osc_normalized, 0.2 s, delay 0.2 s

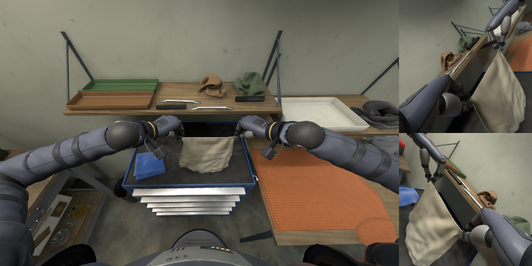R 465 -151 1246, 27 20 -94, 76 56 33, 0, tips 16 45 125, 16 55 127, 5 46 126, -12 47 122, -28 49 110. L 464 80 1247, 27 -20 -94, -76 56 -33, 0, tips 16 -42 125, 23 -54 126, 4 -45 125, -12 -47 122, -28 -49 109. Base. Head 0 49. Camera 128 0 1649, 66 0 -75, 0 -100 0

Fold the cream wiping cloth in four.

[0.069, 0.001, -0.105, 0.013, -0.020, -0.059, 1.00, 0.000, 0.000, 0.000, 0.000, 0.000, 0.000, 0.000, 0.000, 0.000, 0.000, 0.000, 0.000, 0.000, 0.000, 0.000, 0.068, 0.002, -0.104, -0.009, -0.034, 0.060, 1.00, 0.000, 0.000, 0.000, 0.000, 0.000, 0.000, 0.000, 0.000, 0.000, 0.000, 0.000, 0.000, 0.000, 0.000, 0.000, 0.000, 0.000, 0.000, 0.000, 0.000]
